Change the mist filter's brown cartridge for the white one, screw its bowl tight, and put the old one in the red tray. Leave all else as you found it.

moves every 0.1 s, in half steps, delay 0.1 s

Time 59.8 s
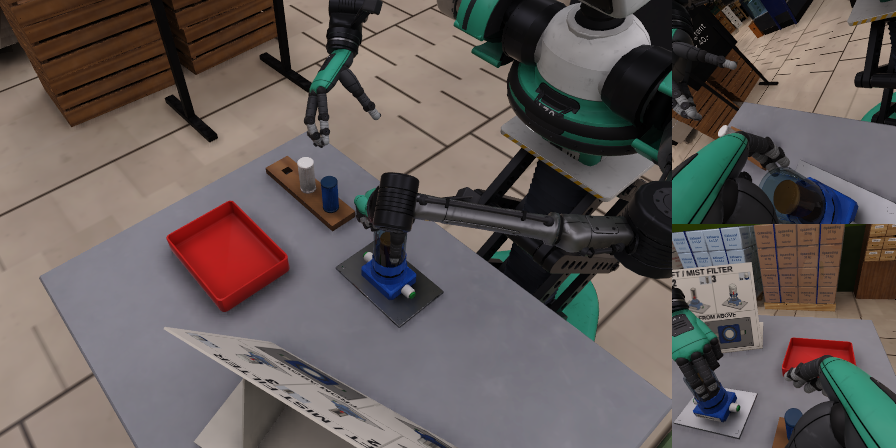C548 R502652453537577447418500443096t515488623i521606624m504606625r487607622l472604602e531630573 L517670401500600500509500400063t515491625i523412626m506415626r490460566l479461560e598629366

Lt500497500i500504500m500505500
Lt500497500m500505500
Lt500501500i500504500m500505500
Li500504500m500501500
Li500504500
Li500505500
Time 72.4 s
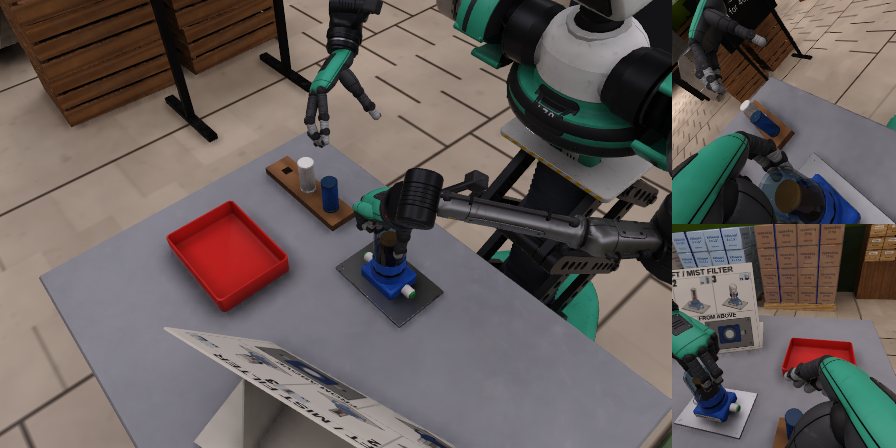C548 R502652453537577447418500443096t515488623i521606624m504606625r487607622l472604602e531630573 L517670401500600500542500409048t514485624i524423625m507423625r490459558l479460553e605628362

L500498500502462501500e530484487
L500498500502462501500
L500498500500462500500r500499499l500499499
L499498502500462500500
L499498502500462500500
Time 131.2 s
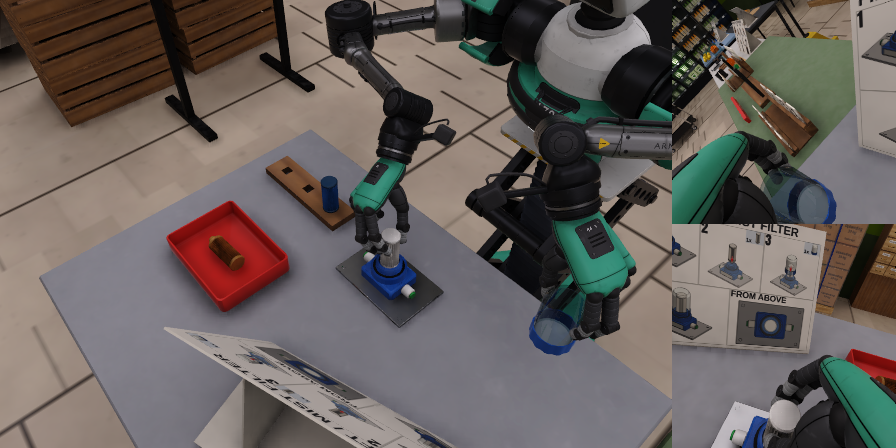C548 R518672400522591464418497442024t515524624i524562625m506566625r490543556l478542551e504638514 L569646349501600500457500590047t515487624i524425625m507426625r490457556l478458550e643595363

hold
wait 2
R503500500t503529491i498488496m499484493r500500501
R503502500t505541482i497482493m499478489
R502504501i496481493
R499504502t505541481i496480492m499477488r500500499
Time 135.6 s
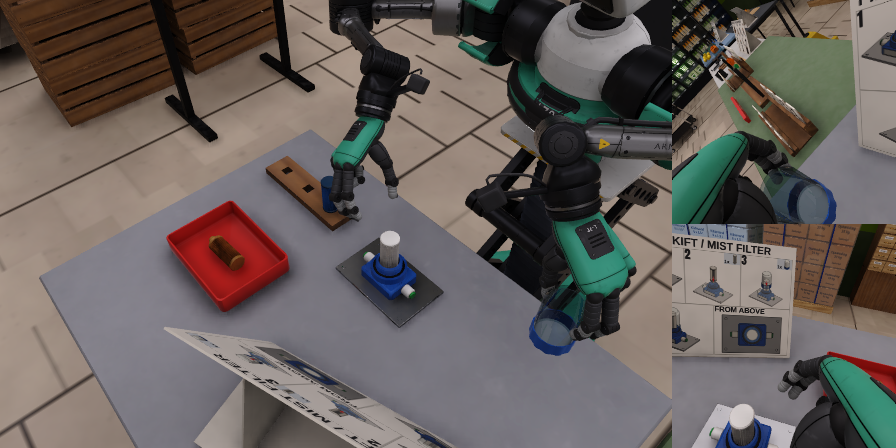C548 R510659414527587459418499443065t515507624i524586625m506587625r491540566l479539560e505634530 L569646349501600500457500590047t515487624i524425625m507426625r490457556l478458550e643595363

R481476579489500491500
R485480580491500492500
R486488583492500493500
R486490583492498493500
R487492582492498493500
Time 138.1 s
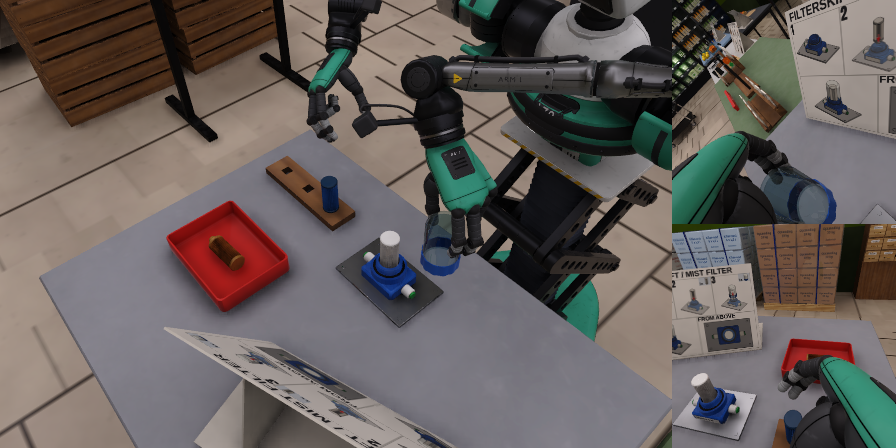C548 R501651453536577447418500443065t515507624i524586625m506587625r491540566l479539560e530630573 L534646384500600500457501590047t515487624i524425625m507426625r490457556l478458550e605587381

L440504562
L446508556
L455514548
L467522538
L478526526
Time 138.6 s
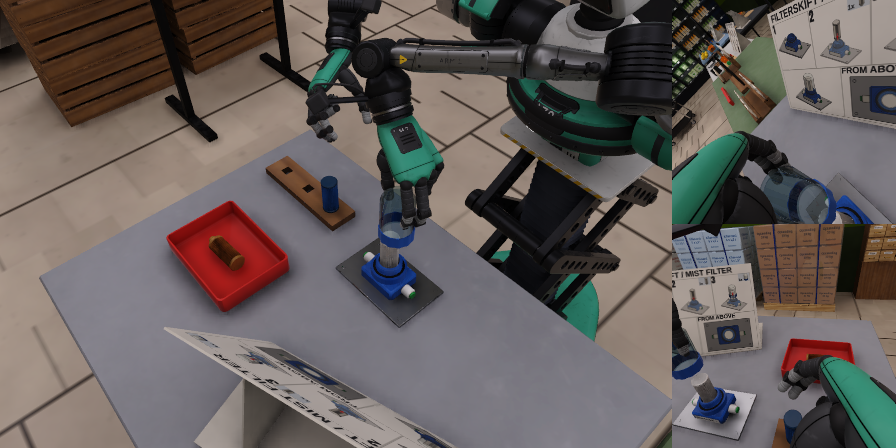C548 R501652453536577447418500443065t515507624i524586625m506587625r491540566l479539560e530631573 L520648399501600500457500590047t515487624i524425625m507426625r490457556l478458550e590590394

L488518514
hold
hold
hold
hold
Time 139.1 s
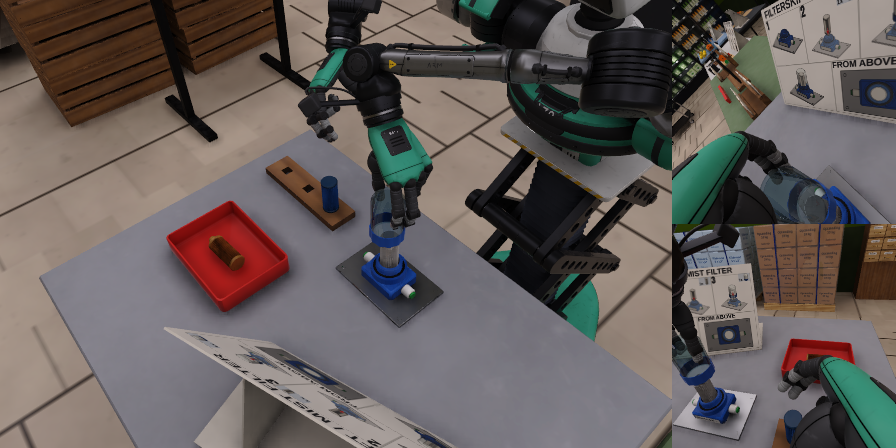C548 R501651453536577447418500443065t515507624i524586625m506587625r491540566l479539560e530631573 L518651401500600500457500590047t515487624i524425625m507426625r490457556l478458550e586593397

L503502500e503494503
L506504500
L508506499
L508506499
L504510501
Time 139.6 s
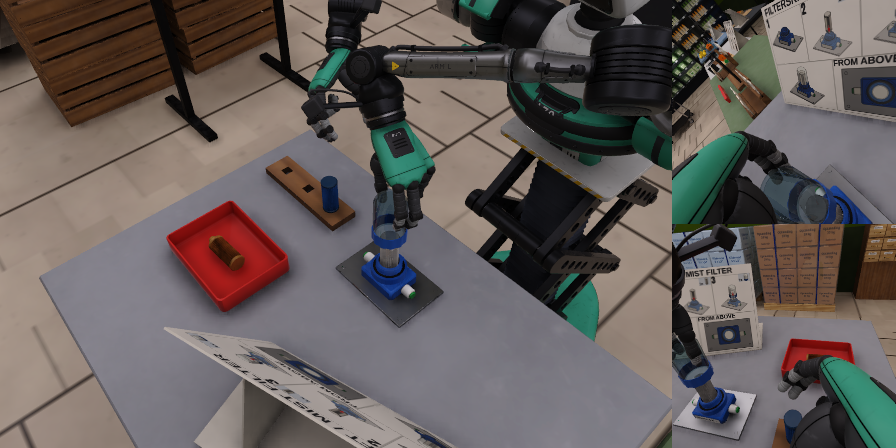C548 R501652453536577447418500443065t515507624i524586625m506587625r491540566l479539560e530631573 L519653401500600500457500590047t515487624i524425625m507426625r490457556l478458550e587592397

L502516501
L502526501
L503532500
L501534498
L500534500
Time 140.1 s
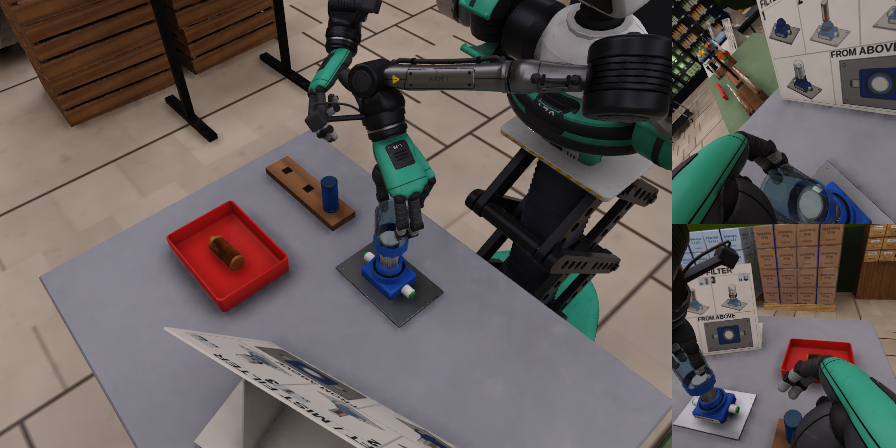C548 R501652453537577447418500443065t515507624i524586625m506587625r491540566l479539560e530631573 L519659401500600500457500590047t515487624i524425625m507426625r490457556l478458550e586594395

L499534502
L500530503
L500524500
L500520500e497504503
hold
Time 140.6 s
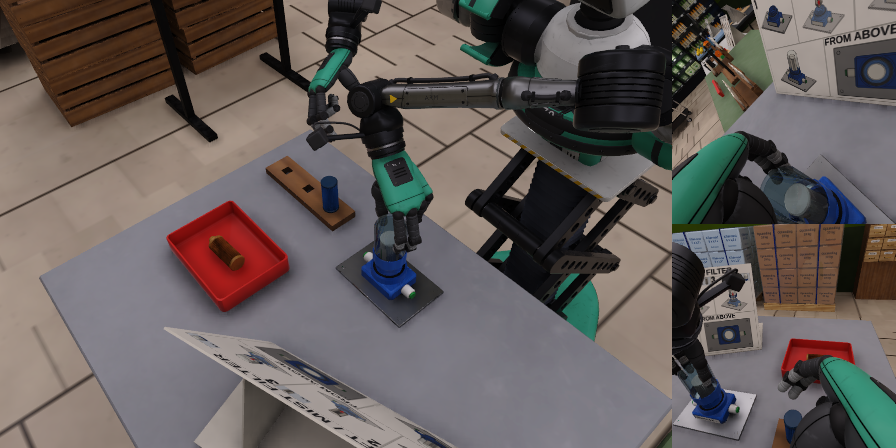C548 R501652453536577447418500443065t515507624i524586625m506587625r491540566l479539560e530631573 L519667401500600500457500590047t515487624i524425625m507426625r490457556l478458550e584597394

hold
hold
L503500500
hold
hold
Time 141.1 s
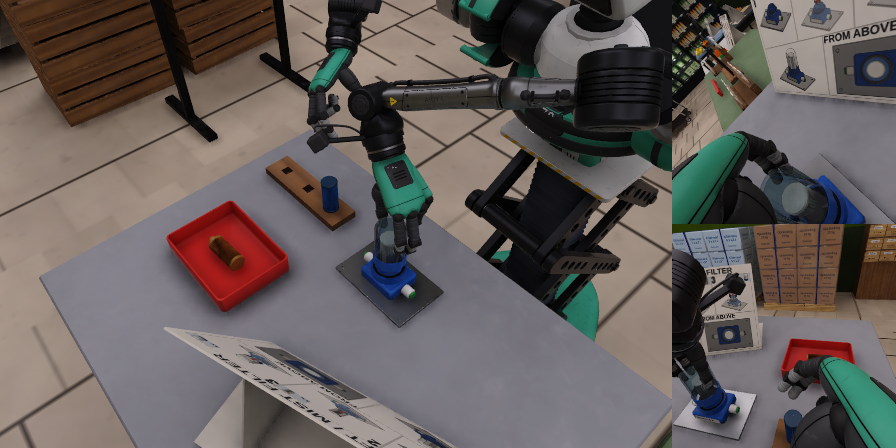C548 R502651453536577447418500443065t515507624i524586625m506587625r491540566l479539560e530631573 L519668401500600500457500590047t515487624i524425625m507426625r490457556l478458550e584597395

hold
L501502498
hold
L502504501
L502504501
L502506501
L502506501
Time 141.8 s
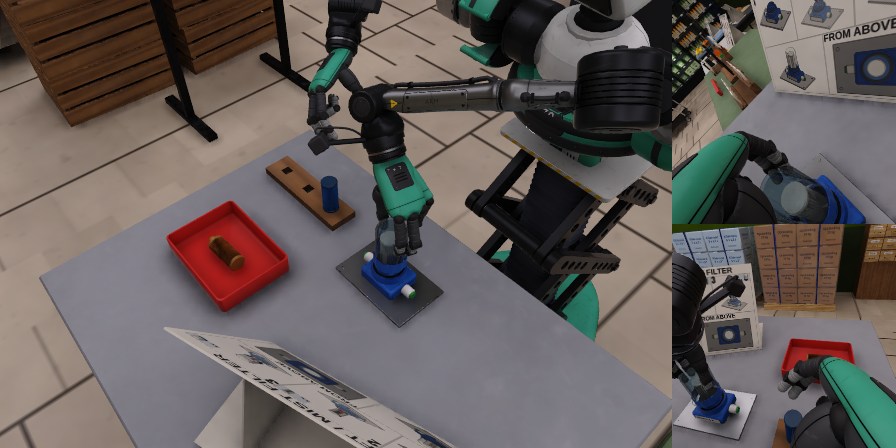C548 R502651453536577447418500443065t515507624i524586625m506587625r491540566l479539560e530631573 L520669401500600500457500590047t515487624i524425625m507426625r490457556l478458550e584598394

L502508501
hold
hold
hold
L496506499501508498500
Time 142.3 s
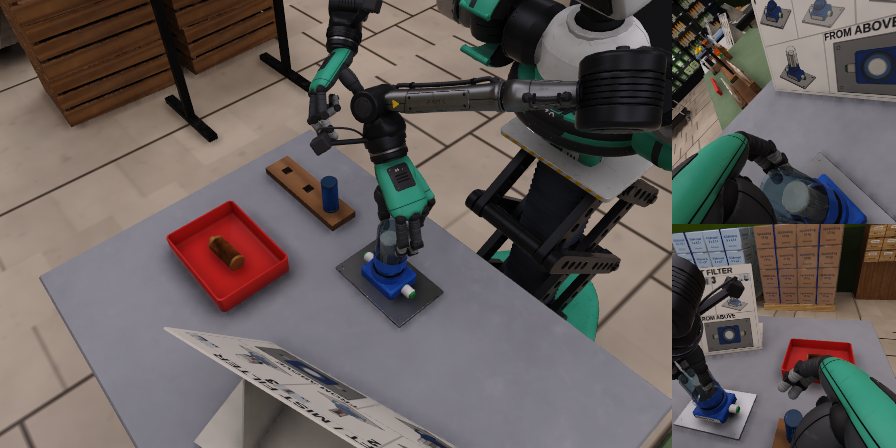C548 R502651453536577447418500443065t515507624i524586625m506587625r491540566l479539560e530631573 L520669401500600500457500590047t515487624i524424625m507426625r490457556l478458550e584598394

L496502499500516497500
L500500500498526499500
L500500500500534500500
L500500500502538501500
R500500500 L500500500500538500500t502454484
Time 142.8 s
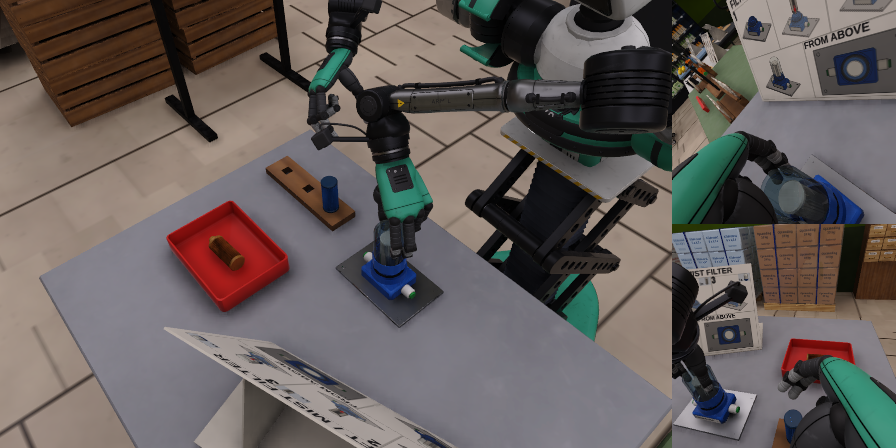C548 R502651453537577447418500443065t515507624i524586625m506587625r491540566l479539560e530631573 L519670401501600500474500596047t516487624i524424625m507426625r490457556l478458550e586597392

L500500500500538500500
L500500500500538500500e519502469
L499500502500538500500
L499500502502538501500
L499500502502538501500
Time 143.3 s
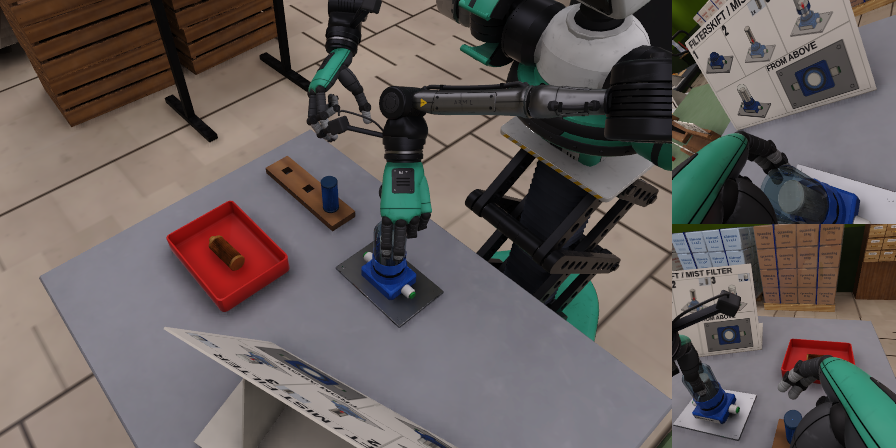C548 R501651453536577447418499443065t515507624i524586625m506587625r491540566l479539560e530631573 L519670401501600500509500600047t516487624i524424625m507426625r490457556l478458550e591596386

L499500502500538500500
L499500502500538500500
L499500502500538500500
L499500502502538501500
L499500502502538501500e524498479
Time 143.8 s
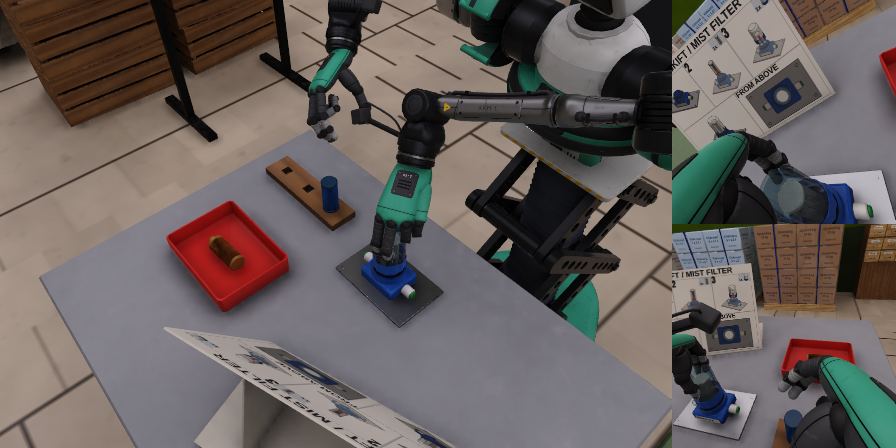C548 R502652453537577447418500443065t515507624i524586625m506587625r491540566l479539560e530631573 L519670400500600499542500591047t515487624i524424625m507426625r490457556l478458550e598595380

L499500502500538500500
L499498502500538500500
L499498502501538498500
L500498503501538498500
L500498503502536501500
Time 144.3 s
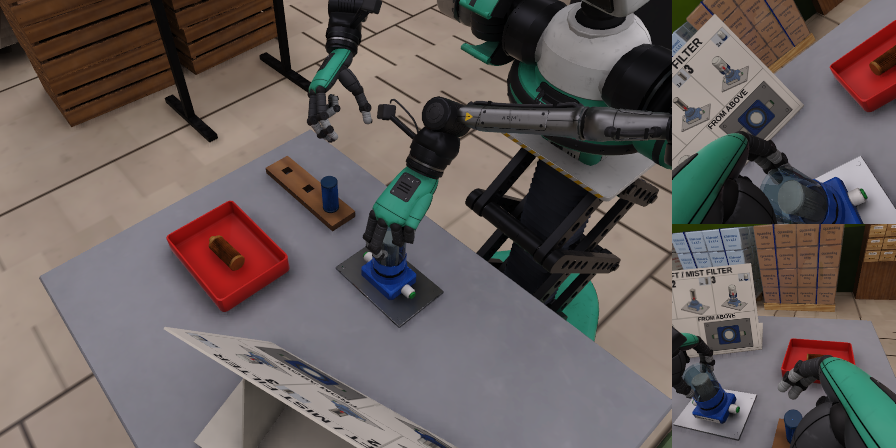C548 R502652453537577447418500443065t515507624i524586625m506587625r491540566l479539560e530630573 L518670400500600499571500570047t514487624i524425625m507426625r490457556l478458550e604596373

L500500503502536501500e526508480
L500498503500538500500
L500498503500538500500
L499498502501538498500
L500498503501538498500
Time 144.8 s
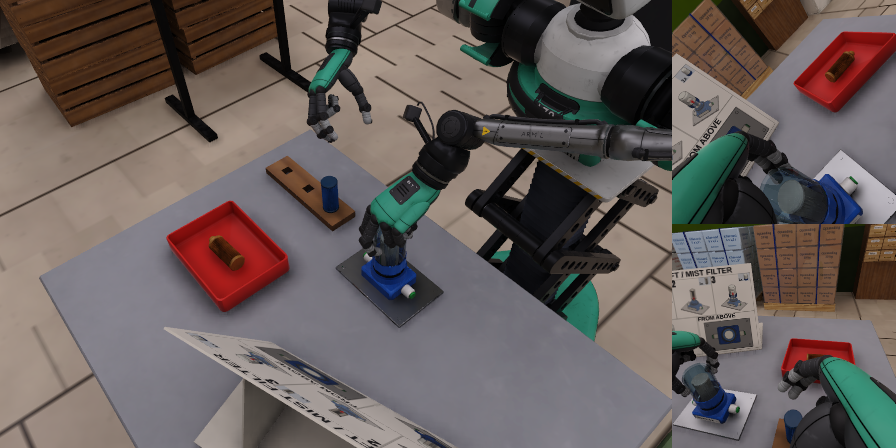C548 R501652453537577447418500443065t515507624i524586625m506587625r491540566l479539560e530631573 L518670400500600499591501542047t514487624i524425625m507426626r490457556l478458550e611599368

L500498503500538500500e518512486
L499498504502536501500
L500498503503536500500
L500498503501538498500
L500498503500538500500
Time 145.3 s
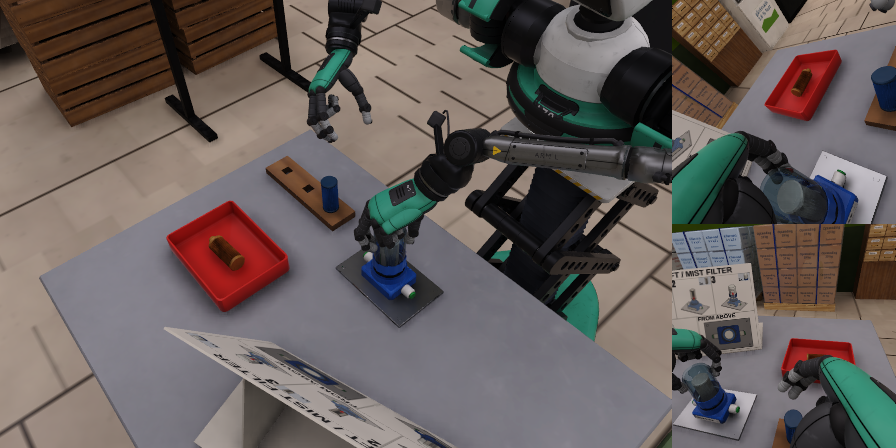C548 R501652453537577447418500443065t515507624i524586625m506587625r491540566l479539560e530631573 L517670400500600500600500509047t513487624i524425625m506426626r490457556l478458550e616603364

L500498503500538500500e506518490
L500498503500538500500
L500498503500538500500
L500498503500538500500
L500498503501538498500
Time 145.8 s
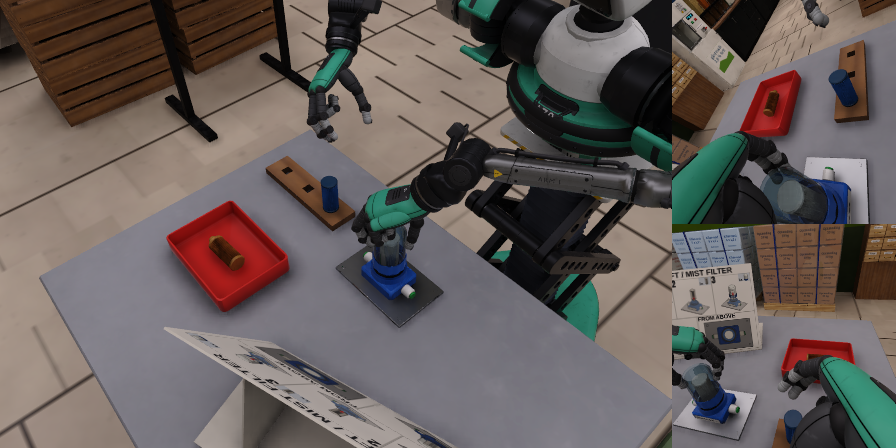C548 R501652453536577447418500443065t515507624i524586625m506587625r491540566l479539560e530631573 L517670400499600500597500474047t513487624i524425625m506426626r490457556l478458550e617609360

L502498501501538498500
L502498501500538500500e491520498
L502498501500538500500
L502496504500538500500
L502498504500538500500t506454484
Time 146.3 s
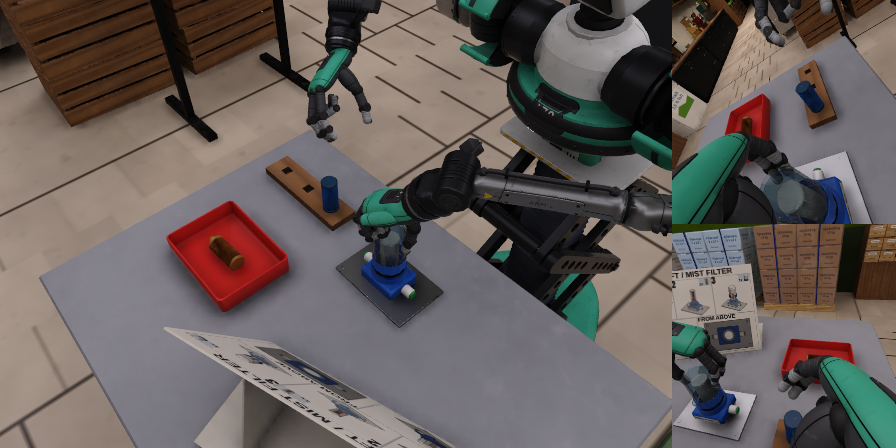C548 R501651453536577447418499443065t515507624i524586625m506587625r491540566l479539560e530630573 L517670400500600500582500442047t513487624i524425625m507426626r490457556l478458550e615616359

L502498504498538499500
L502498504498538499500
L502498504500538500500
L503498503500538500500
L503498503500538500500e473506513
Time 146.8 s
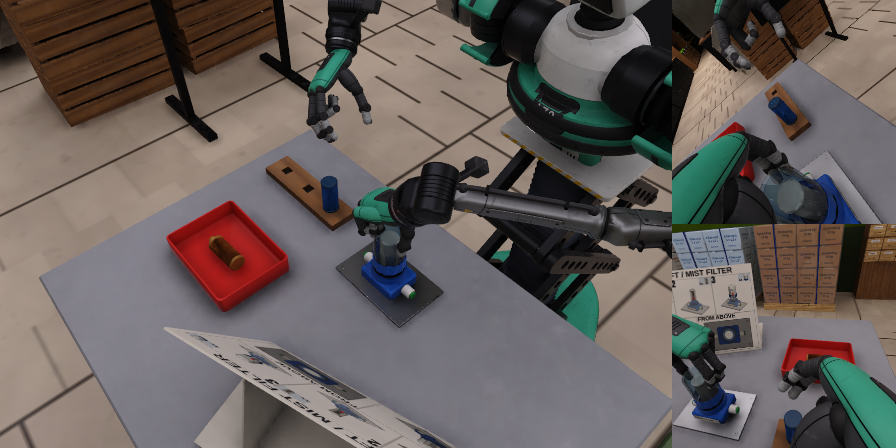C548 R501652453537577447418500443065t515507624i524586625m506587625r491540566l479539560e530630573 L517670401500600500557500418047t514487624i524425625m506426625r490457556l478458550e609622360

L503498503498538499500
L502498504498536499500
L502498504500536500500
L503498503500536500500
L503498503498530499500t507454484i497524494m500522491
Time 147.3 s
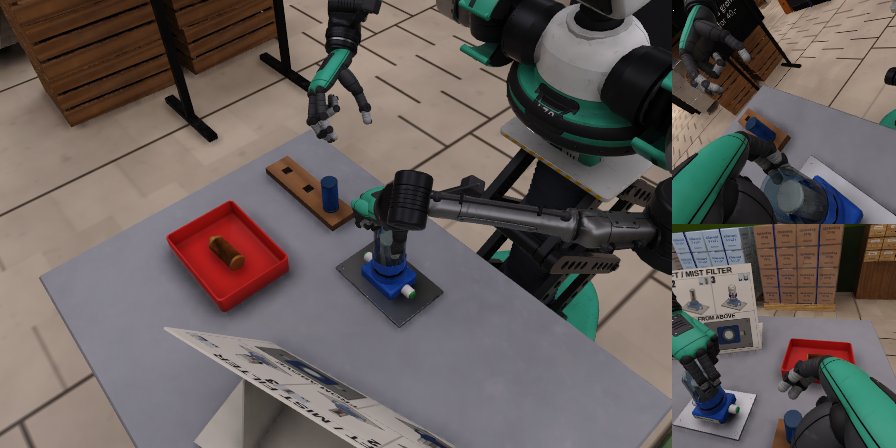C548 R501652453537577447418500443065t515507624i524586625m506587625r491540566l479539560e530631573 L517670401499600501526501403047t514487624i524425625m507426625r490457556l478458550e602625364

L503500503498522499500
L503500503498512499500
hold
hold
Lt504464491i497518496m499516494
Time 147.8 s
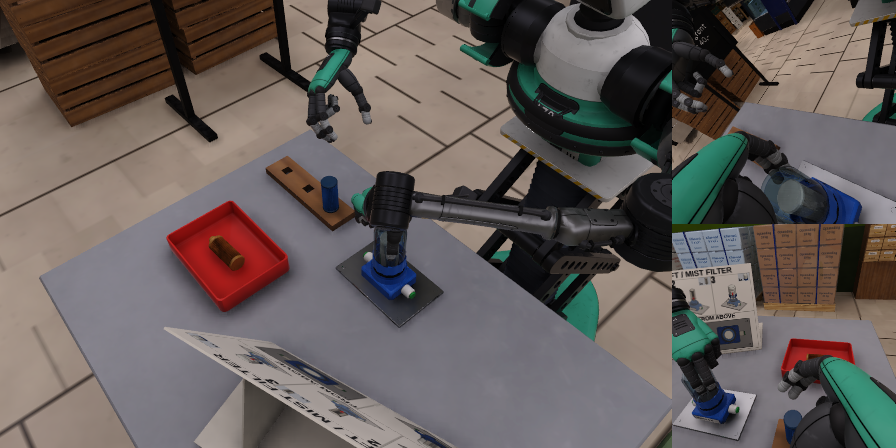C548 R501652453537577447418500443065t515507624i524586625m506587625r491540566l479539560e530631573 L517670402500600500509500400047t515488624i523425626m507426625r490457556l478458550e597626367

Lt501487499i499506499m500506499
Lt500501500i500499500m500499500
Lt500501500
Lt501501500i500498500m501498500
Lt501500500i500497500m500498500
Lt501503500i500494500m500494500r500501501l500501501
Lt501506500i500490500m499488500r500501502l500501503
Lt501509500i500487500m499486500r500502506l500502506
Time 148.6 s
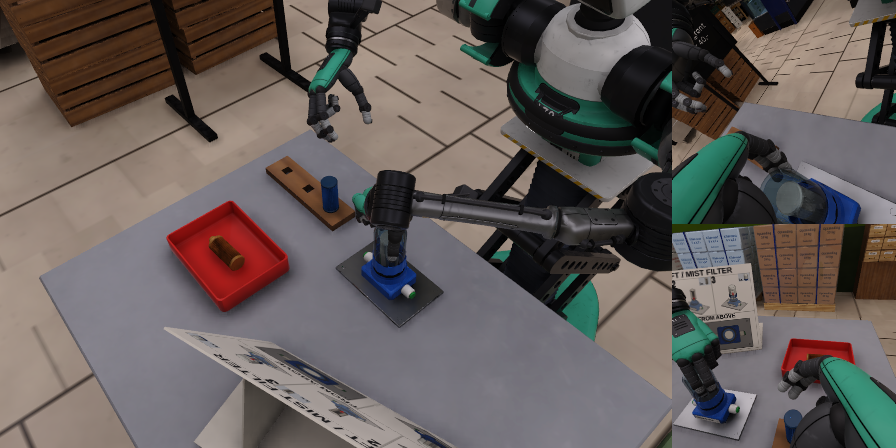C548 R502652453537577447418500443065t515507624i524586625m506587625r491540566l479539560e530631573 L517670402500600500509500400055t515492624i523421626m507423625r490457556l478458550e597626367

Lt500505500i500492500m499490500r500501504l500500505
Lt500501500r500501506l500501503
Lm500499500r500501505l501500502
L500498500500498500500t500498500
L503498497500484500500r500500502l501500502
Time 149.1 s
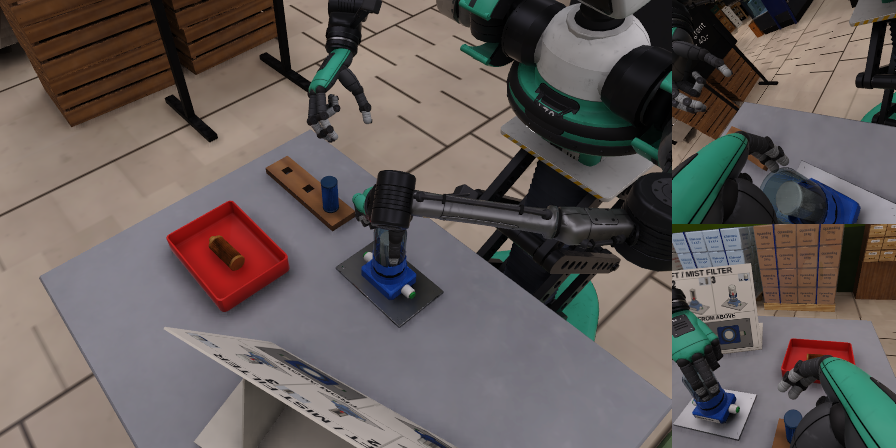C548 R502652453537577447418500443065t515507624i524586625m506587625r491540566l479539560e530631573 L517670402500600500509500400074t515498624i523410626m506409626r490459564l478460556e598626367

L504496495499466502500r500500501l500500502e534488477
L504496495499442502500
L503498497500420500500e564474466
L503498500502410501500l500501501
L502498501502408501500
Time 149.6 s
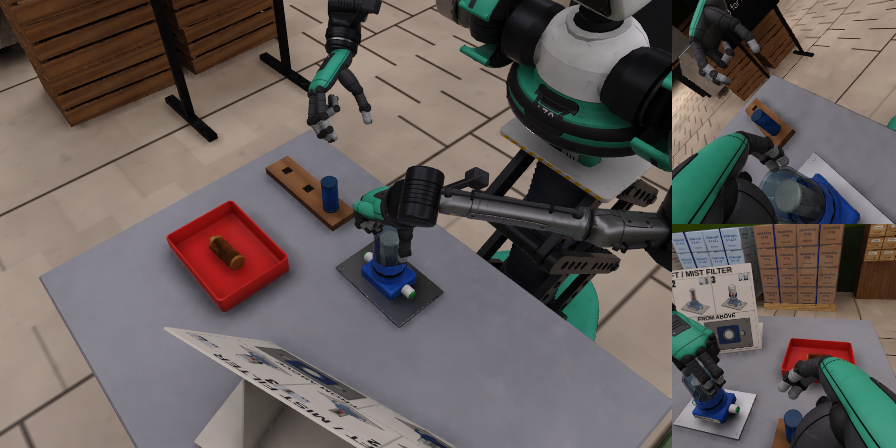C548 R501652453537576447418500443065t515507624i524586625m506587625r491540566l479539560e530631573 L517670401500600499548499412073t515497624i523410626m507409626r490460566l478460559e607622361

L502498501502410501500e545442494
L502498501499412502500
L502496501499414502500
L502500501500416500500
L497498500500414500500e484440534
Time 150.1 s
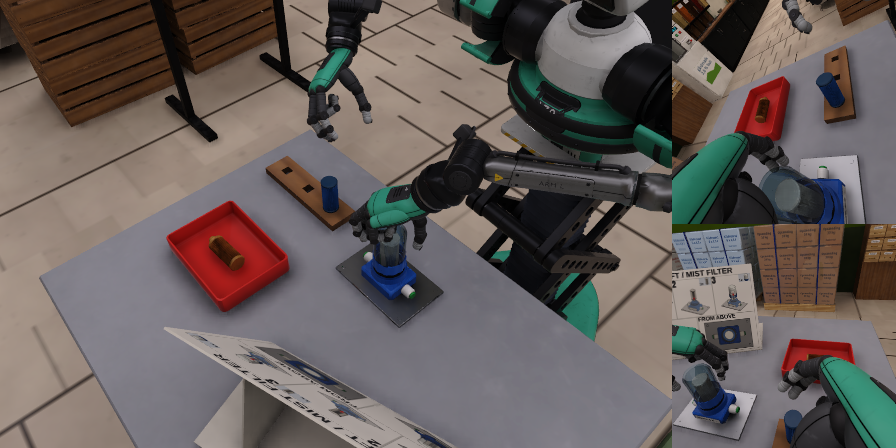C548 R502652453537577447418500443065t515507624i524586625m506587625r491540566l479539560e530630573 L518670401500600500597500475073t515497624i523410626m507409626r490460566l478461560e618608361

L497500500500410500500
L499500502497408500500
L499498502497406500500e446462556
L500498500498406499500
L500500500498408499500e435480562
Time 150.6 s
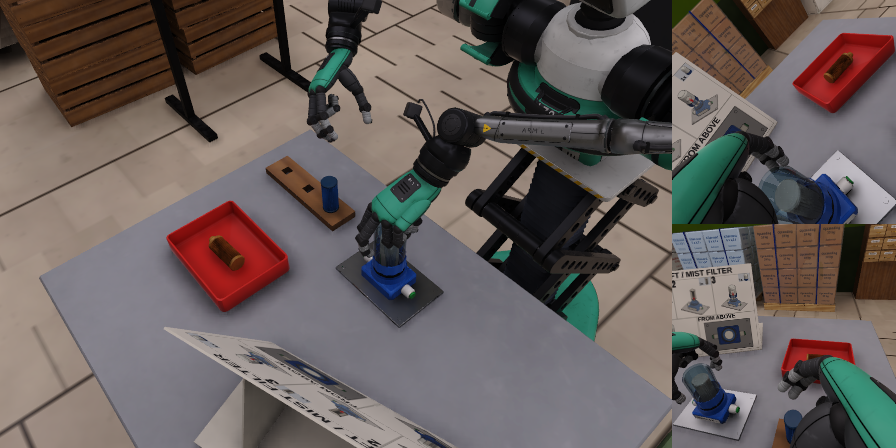C548 R502652453536577447418500443065t515507624i524586625m506587625r491540566l479539560e530631573 L518669401500600501585500553073t515497624i523410626m507409626r490460566l478461560e609595371

L499498502498408499500
L499500502498406499500e431518551
L502502501500406497500
L502504501500408497500
L502500501500408497500
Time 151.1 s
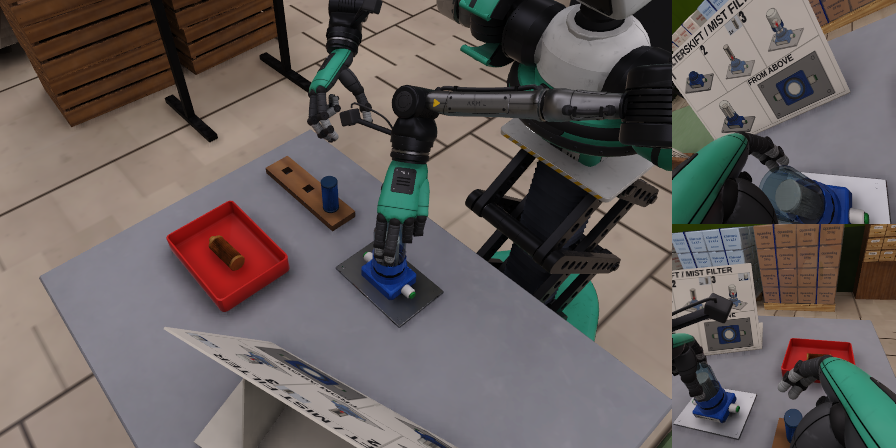C548 R502652453537577447418500443065t515507624i524586625m506587625r491540566l479539560e530631573 L518670401499600501516500599073t515497624i523410626m507409626r490460566l478461560e592596384

L503500503500408497500
L503498503500424497500e463528536
L503500500498446499500
L503500497500470500500
hold
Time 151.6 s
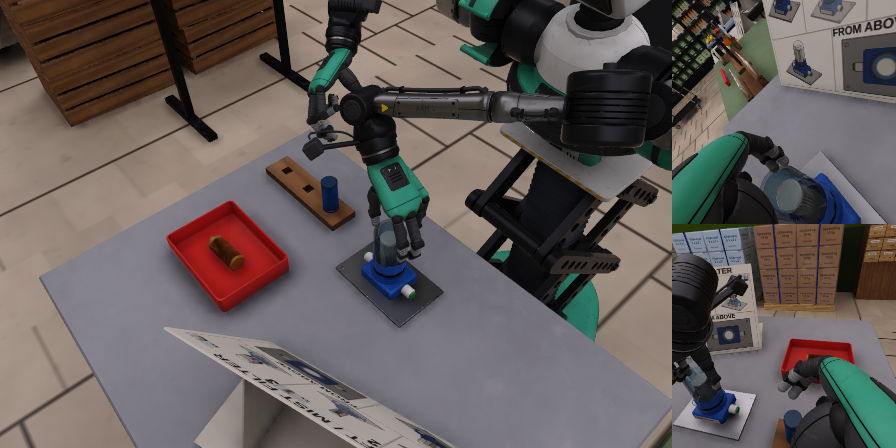C548 R501651453536577447418499443065t515507624i524586625m506587625r491540566l479539560e530631573 L518669402500600500446500584073t515497624i523410626m507409626r490460566l478461560e581603394

L501498498
hold
Lt500498500m500501500
Lt500494500i500504500m500505500
hold
Lt500494500m500505500
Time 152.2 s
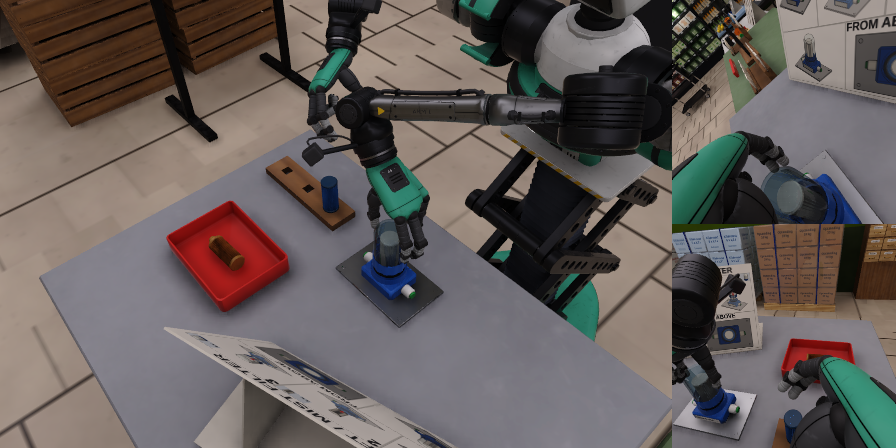C548 R502652453537577447418500443065t515507624i524586625m506587625r491540566l479539560e530631573 L519670401500600500442500582070t515495624i523410626m507410626r490460566l478461560e581604394

Lt500495500i500504500m500505500
Lt499495500i500504500m500505500
Lt499496500m500505500
Lt500501500i500504500m500505500
Li501504500m500505500
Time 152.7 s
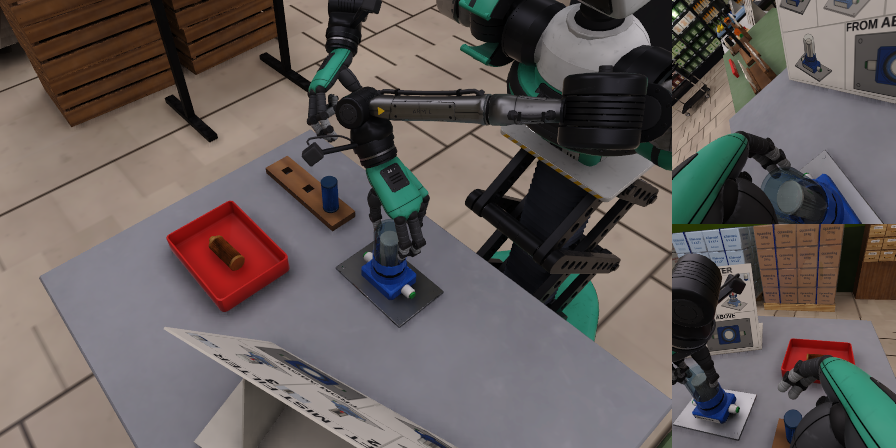C548 R501652453536577447418500443065t515507624i524586625m506587625r491540566l479539560e530631573 L518670401500600500442500582056t515489624i523417626m506418626r490460566l478461560e581604394

Lt500501500i501504500m500506500
Li500505500m500506500
Li500505500m500500499
Li500506500m500499499
Lt500488499i499505499m500507498
Lt502470495i498513497m499515496r500500497l501499498
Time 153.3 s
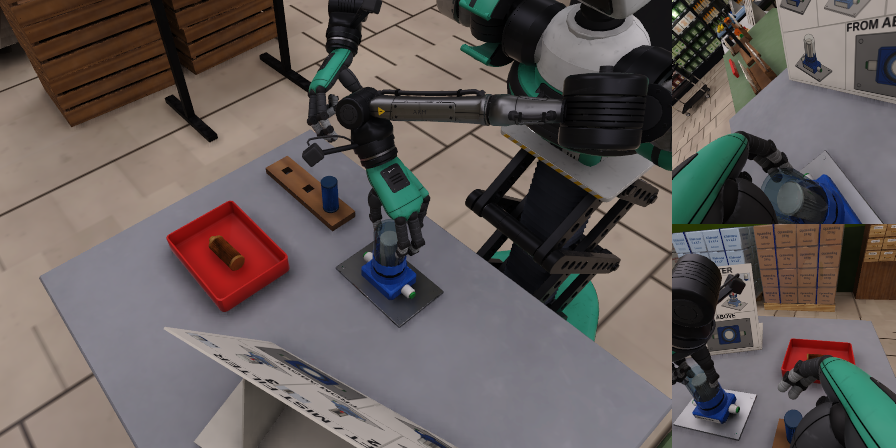C548 R502652453536577447418500443065t515507624i524586625m506587625r491540566l479539560e530631573 L519670401500600500442500582053t515491624i524423626m506423625r490460566l478461560e581604394

Lt504456488i498521495m499522493
Lt504455486i498523494m499522492r500500497l501499497
Lt505454485i498524493m500524491r500500497
Lr500500497l500500498
Li497525493r500500497l500500498
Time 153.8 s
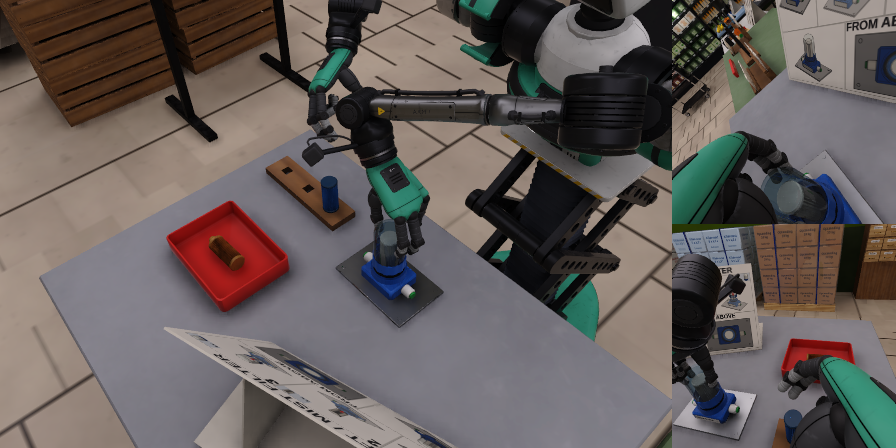C548 R502652453536577447418500443065t515507624i524586625m506587625r491540566l479539560e530631573 L519670401500600500442500582047t515487624i524424625m506425625r490460562l479460556e581604394

L500498500500506500500m499524492r500500497l500500498
L498498499500514500500
L498498499500522500500r500499497l500499498
L498498499500532500500
L498498499500538500500
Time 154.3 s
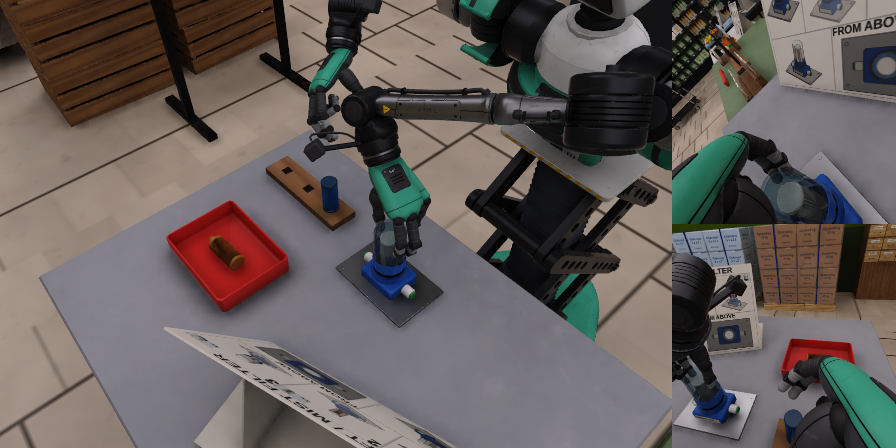C548 R502652453536577447418500443065t515507624i524586625m506587625r491540566l479539560e530631573 L519670401500600501453499588047t515487624i524424625m507425625r490459558l479460553e582603393

L498500499499538502500r500499499l500499498e518480489
L500500500499538502500
L499500502498540499500
L497500500498540499500r499499499
L497500500500538500500
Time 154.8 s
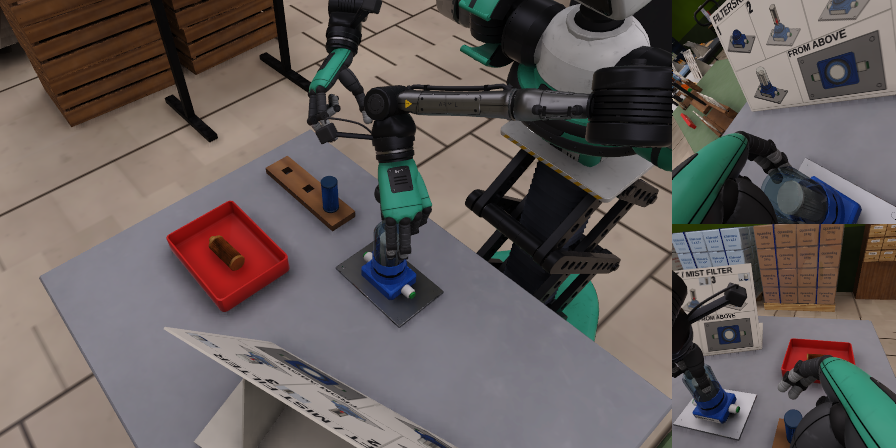C548 R502652453537577447418500443065t515507624i524586625m506587625r491540566l479539560e530631573 L519670401501600500487500599047t515487624i524424625m507425625r490458557l478458551e587599389

L498500499500538500500
L498500499500538500500
L497500500500538500500e524488481
L497500500500538500500
L497500500499538502500
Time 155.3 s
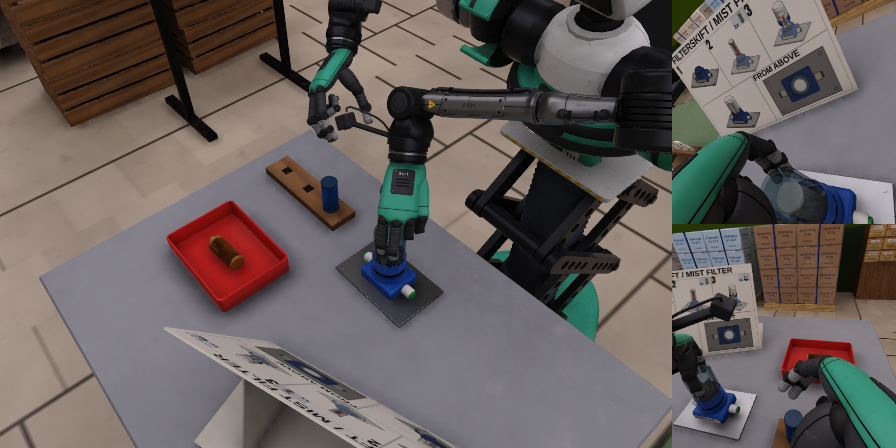C548 R502652453537577447418500443065t515507624i524586625m506587625r491540566l479539560e530631573 L519670401501600500522500598047t515487624i524424625m507425625r490458556l478458551e593597383

L496500502500538503500
L496500502500538500500
L497498503500538500500
L497500503500538500500e527498478
L499500502502538501500
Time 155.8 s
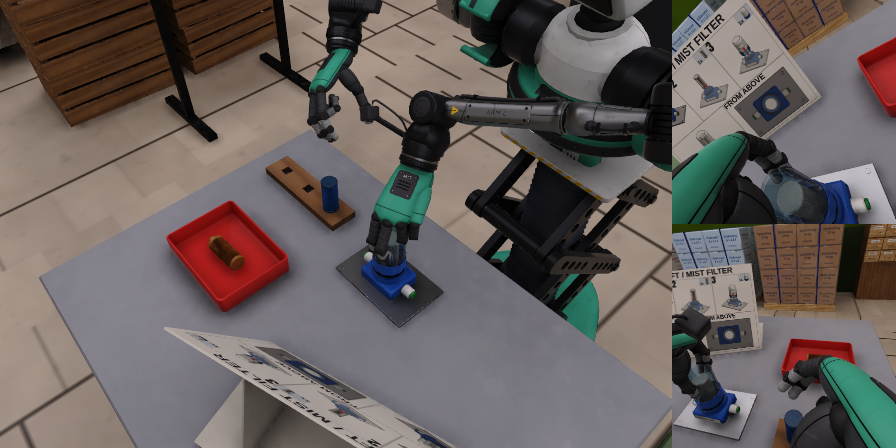C548 R502652453537577447418500443065t515507624i524586625m506587625r491540566l479539560e530631573 L518670400501600500554500584047t514487624i524424625m507425625r490458556l478458551e599597377

L499500502502538501500
L499500502500538500500
L497500503500540500500e524506479
L497500503500538500500
L497500503502538501500
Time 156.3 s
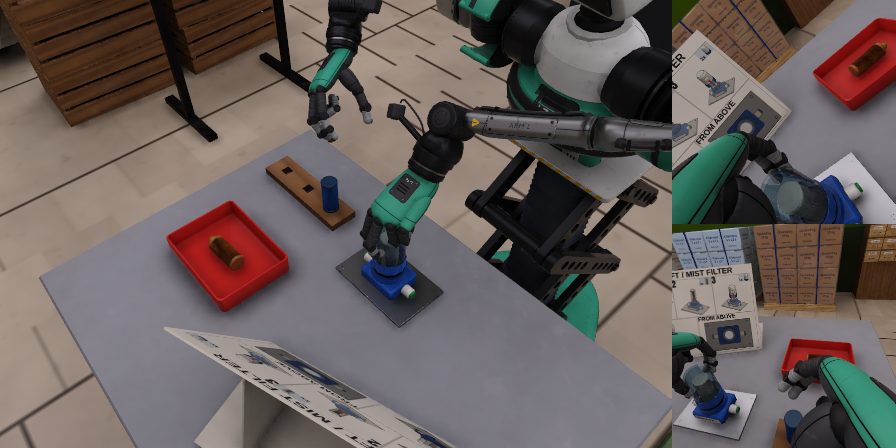C548 R502651453536577447418500443065t515507624i524586625m506587625r491540566l479539560e530631573 L518670400501600500580500559047t514487624i524424625m507425625r490458556l478458551e606598371

L497500503502538501500
L497500503502538501500
L499500504500538500500e519510485
L499500504500538500500
L499500504502538501500
